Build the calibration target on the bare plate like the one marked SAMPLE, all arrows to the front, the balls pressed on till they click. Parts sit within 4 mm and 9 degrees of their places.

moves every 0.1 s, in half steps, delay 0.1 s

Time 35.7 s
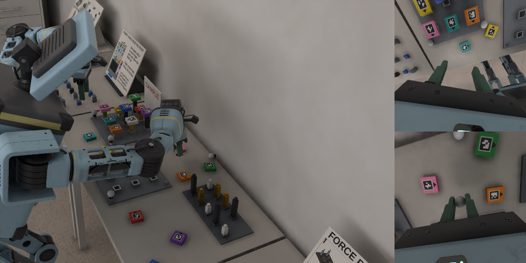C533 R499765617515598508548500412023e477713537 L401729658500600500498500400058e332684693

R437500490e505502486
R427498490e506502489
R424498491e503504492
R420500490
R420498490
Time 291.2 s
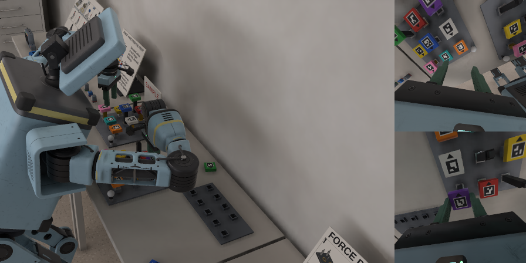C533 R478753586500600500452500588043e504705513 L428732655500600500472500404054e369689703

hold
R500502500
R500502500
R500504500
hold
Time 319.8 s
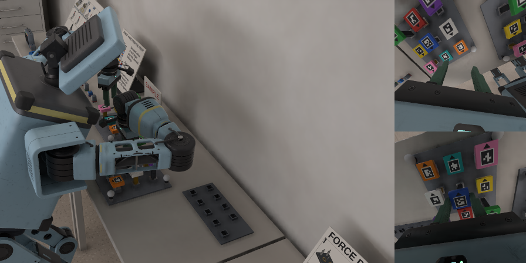C533 R453751593500600500452500588043e501702532 L428732655500600500472500404054e369689703

hold
R500504500
R500504500
R500504500
R500504500
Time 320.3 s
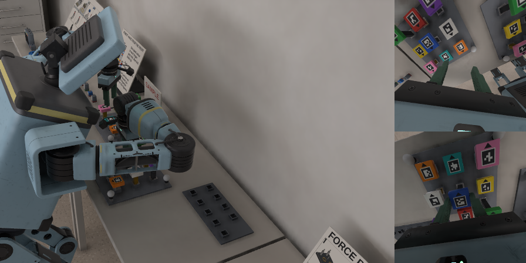C533 R453752593500600500452500588043e501703532 L428732655500600500472500404054e369689703

hold
R500502500
R500502500
R500502500
R500502500
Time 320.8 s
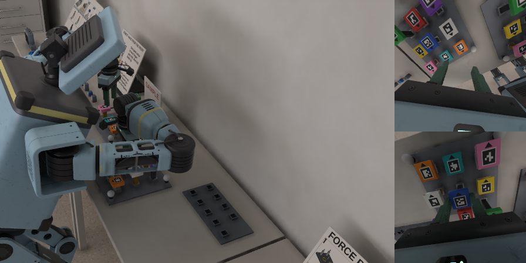C533 R453753593500600500452500588043e501703532 L428732655500600500472500404054e369689703

hold
hold
R501502498500500500514
R501502498500500500513
R500502500
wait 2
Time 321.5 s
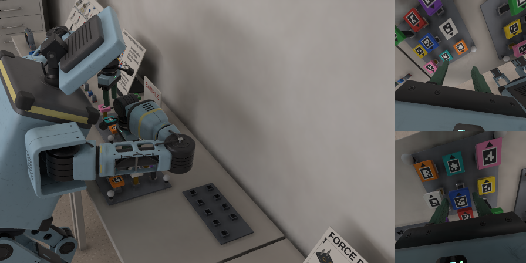C533 R454753593500600500452500588056e501703532 L428732655500600500472500404054e369689703

hold
R500492500 L497498500
R500482500 L493498502500500500504
R500468500e502474501 L488496506
R500454500 L484496508500500500505
R506440492500502500500 L479494512
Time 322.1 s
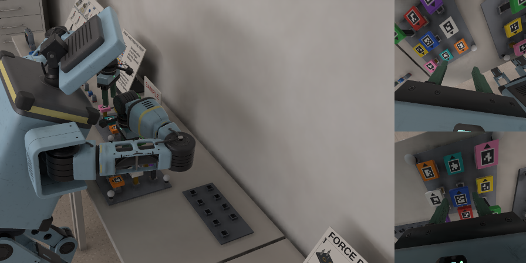C533 R454750592500600500452500588056e501701532 L426732656500600500472500404058e367689703

R515434476500506500508 L472492514500500500506
R529448452500514500500 L467492518
R539464432499524502508 L464490518500500500506
R546476422499528502500 L464488515
R550480420500530500507e502490394 L465490516500500500507
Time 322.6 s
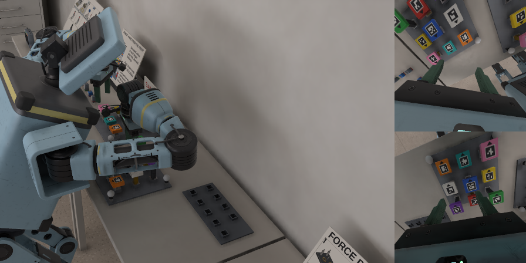C533 R459735583500600500462500593071e503693521 L418730660500600500472500404075e357690704

R553484420500530500500e495490391 L464490518
R550484420500530500507e487496390 L464490518500500500506
R550484417497530500500e481500393 L464490518
R553482417498530499507 L466488519502500501506
R551486418500530500500 L464492518500500503500
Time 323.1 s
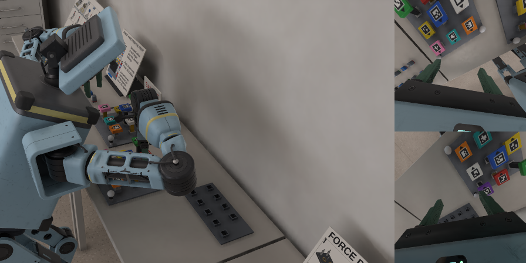C533 R473730560500600500490500599085e501691490 L409727665501600500472500404088e344691702

R549484419500528500507 L465490516500500500506
R549482419497528500500 L464490518500500500500
R547482420497530500506 L464488518500500500505
R547484425498528499500 L468490516
R543486430500526500504 L472492514499500502503
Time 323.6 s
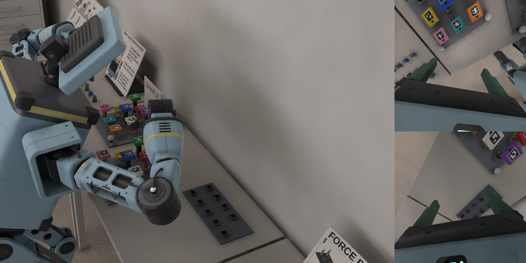C533 R487725538499600500518500598105e490693464 L399724670500600500472500404105e331693699

R536488442500522500500 L476492512
R528490456498516499500 L481494508502500501500
R519494472498510499500 L487498508
R512498484500506500500 L494498505500500500500
R506500492 L498498503
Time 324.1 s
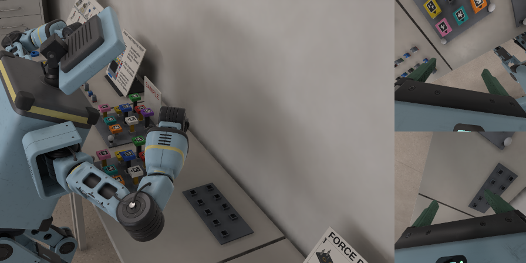C533 R496722524500600500536500593109e481694453 L393722672500600501472501404108e325695697

hold
hold
hold
hold
hold
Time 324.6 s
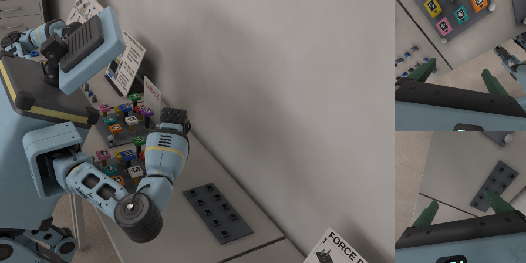C533 R497722523500600500537500593109e480694452 L392722673500600500472500404108e324695696

hold
hold
hold
hold
hold
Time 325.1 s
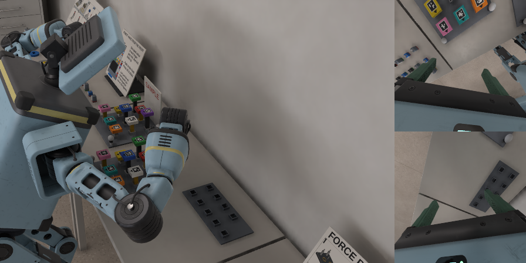C533 R497722523500600500537500593109e480694452 L392722673500600500472500404108e324695696

done
